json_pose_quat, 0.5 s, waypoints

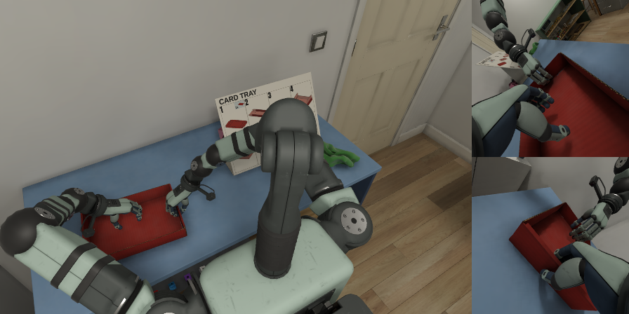R 483 61 22, 0 1 -100, 10 99 1, 2, tips 13 35 102, 18 49 104, 3 50 104, -10 50 102. L 503 222 53, -1 -7 -100, -3 100 -7, 48, tips 14 -10 105, 17 -71 105, 3 -71 105, -11 -71 102. Base. Camera -152 192 911, 62 -34 -71, -48 -88 0
{"right": {"position": [0.483, 0.061, 0.022], "rotation": [0.001, 0.052, 0.999, 0.003], "gripper": 0.002, "thumb": [0.013, 0.035, 0.102], "index": [0.018, 0.049, 0.104], "middle": [0.003, 0.050, 0.104], "ring": [-0.010, 0.050, 0.102]}, "left": {"position": [0.503, 0.222, 0.053], "rotation": [0.007, 0.017, -0.999, 0.033], "gripper": 0.048, "thumb": [0.014, -0.010, 0.105], "index": [0.017, -0.071, 0.105], "middle": [0.003, -0.071, 0.105], "ring": [-0.011, -0.071, 0.102]}, "base": [0.000, 0.000, 0.000]}

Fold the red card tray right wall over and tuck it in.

{"right": {"position": [0.483, 0.061, 0.021], "gripper": 0.000, "thumb": [0.014, 0.046, 0.099], "index": [0.017, 0.040, 0.102], "middle": [0.003, 0.045, 0.102], "ring": [-0.010, 0.047, 0.101]}, "left": {"position": [0.449, 0.194, 0.086], "rotation": [0.066, -0.008, -0.988, 0.138], "gripper": 0.067, "thumb": [0.013, 0.002, 0.105], "index": [0.018, -0.081, 0.105], "middle": [0.003, -0.081, 0.105], "ring": [-0.011, -0.081, 0.103]}}
